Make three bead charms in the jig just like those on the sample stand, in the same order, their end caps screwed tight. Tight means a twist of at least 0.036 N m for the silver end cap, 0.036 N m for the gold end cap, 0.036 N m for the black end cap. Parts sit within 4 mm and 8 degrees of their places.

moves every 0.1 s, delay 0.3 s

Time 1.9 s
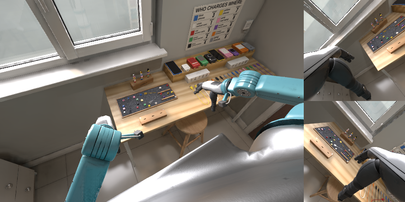C553 R559633355500600500452500587096t515488623i521606624m504606625e619556288 L461625308500600500548500413096t515512623i521394624m504394625e445609227

hold
Rm500498500
Ri498500500m500481499
Ri496500500m500456485
Ri495500500m501445462
Rm502460457
Ri498500500m502483469
Rm501496487
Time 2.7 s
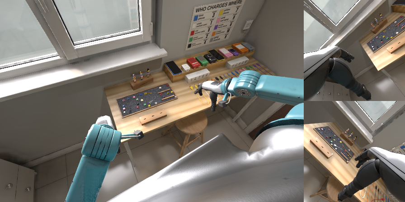C553 R559633355500600500452500588086t515488623i518605624m504572617e619556288 L461625308500600500548500413096t515512623i521394624m504394625e445609227

Rm500499494
Ri500499500m500500496
R496498502500499500500t500502501 L501499502502500500500t500498500i500501500m500501500
R489494506500498500500t500513503i500488503m500500497 L502499505504501499500t500489503i500507502m500504501e494500501
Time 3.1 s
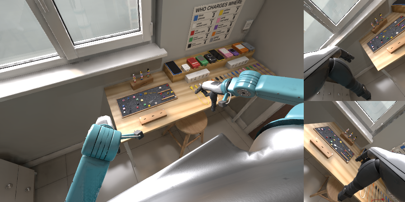C553 R559633355500600500452500588072t515488623i516605624m506544578e619556288 L461625308500600500548500413096t515512623i521394624m504394625e445609227

R480488509500497500500t500502501i499493501m500500499 L504497509507502498500t500498501i500502501m500503500e487499502
R471485511500495500500t500505500 L506494512510502497500t500496501i500505501m500507500e482499503
R469484512500494500500t500507499i500497499 L506493512511502497500t500493500i500509500m500511500
R473486511500495500500t500509500i500496500e489487528 L506495511509502497500t500489500i500511500m500511500
